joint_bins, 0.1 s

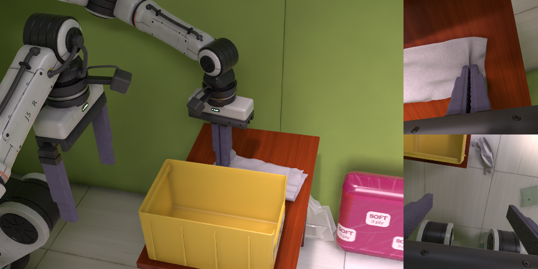R joints 61 3 -65 100 63 -115 84, 372 32 553, 0 0 -100, 0 -100 0, 128. L joints 51 46 -65 74 66 -78 -76, 508 348 370, 0 0 -100, -98 17 0, 2. Torso joints 10. Camera 752 -518 1107, -26 76 -59, 96 28 -6

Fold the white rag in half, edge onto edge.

128 128 128 128 128 128 128 255 131 130 130 133 129 124 130 11 128
